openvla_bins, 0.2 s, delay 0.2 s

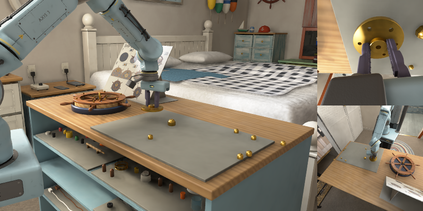R -36 -9 1072, -1 97 25, 86 14 -49, 27. Base. Camera 332, 1 -97 -25

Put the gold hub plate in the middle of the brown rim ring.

96 111 149 128 120 126 1 128 128 128
